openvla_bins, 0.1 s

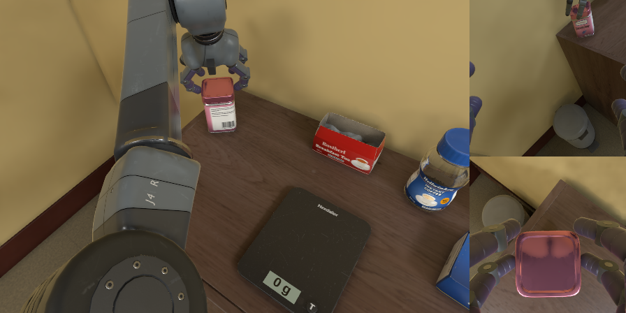R -42 -185 711, 4 22 98, 100 -7 -2, 55, tips 22 -37 176, 22 37 176, -22 46 177, -22 -47 177. L -518 -204 560, 82 -8 57, 26 93 -25, 151, tips 22 88 176, 22 -88 176, -22 -88 176, -22 88 176. Camera 548, -7 -64 -76

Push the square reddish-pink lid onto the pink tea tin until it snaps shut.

128 130 130 128 128 128 93 128 128 128 128 128 128 128 128 128 128 128 128 128 128 128 128 128 128 255 128 128 128 128 128 128 128 128 128 128 128 128
